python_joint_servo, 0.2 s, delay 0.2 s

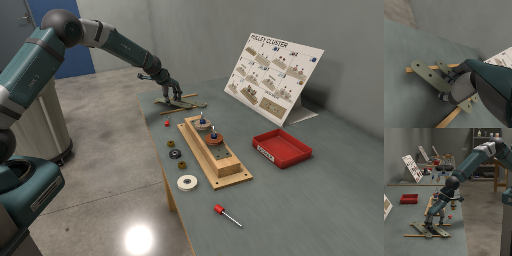R joints 24 46 81 16 0, 693 -270 22, 0 0 -100, 91 -41 0, 28, tips 15 25 124, 21 68 125, 4 68 125. Torso joints 580. Base. Camera -323 -593 505, 84 20 -51, 19 -98 -7
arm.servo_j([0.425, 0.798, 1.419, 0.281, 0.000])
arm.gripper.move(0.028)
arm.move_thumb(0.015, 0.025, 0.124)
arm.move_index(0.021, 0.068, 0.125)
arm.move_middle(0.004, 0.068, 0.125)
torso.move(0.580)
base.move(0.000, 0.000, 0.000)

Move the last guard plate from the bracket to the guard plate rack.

arm.servo_j([0.424, 0.806, 1.416, 0.275, 0.000])
arm.gripper.move(0.013)
arm.move_thumb(0.016, 0.047, 0.117)
arm.move_index(0.021, 0.053, 0.121)
arm.move_middle(0.004, 0.060, 0.122)
